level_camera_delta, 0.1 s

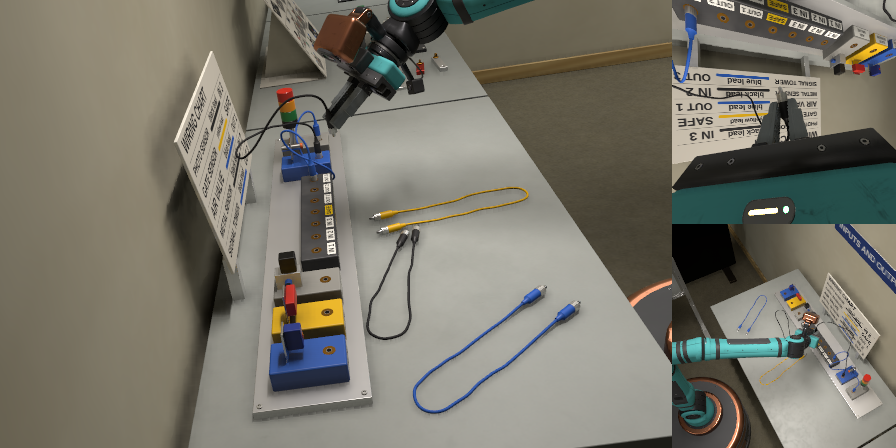R -60 422 1071, -71 59 -38, 54 10 -84, 13. Camera 627, -7 50 86, 99 14 0

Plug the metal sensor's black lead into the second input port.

R472501463487518508488
